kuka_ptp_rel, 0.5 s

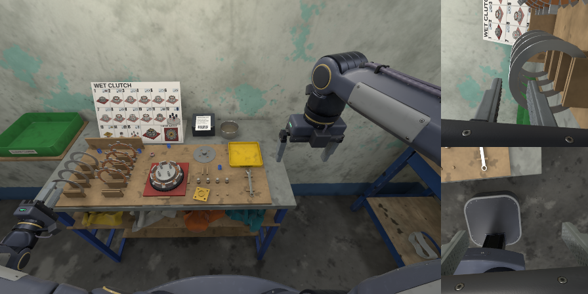R joints -1 6 15 93 -21 87 18, 390 -217 337, 0 0 -100, 0 -100 0, 110. L joints 73 43 5 99 -75 -75 -75, 437 571 126, 100 0 0, 0 0 -100, 29. Torso joints 588. Base. Camera 52 0 723, 70 -1 -72, -1 -100 0

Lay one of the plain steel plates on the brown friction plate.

L: PTP_REL {A1 -1.94, A2 0.82, A3 0.65, A4 -1.67, A5 1.47, A6 1.98, A7 0.20}
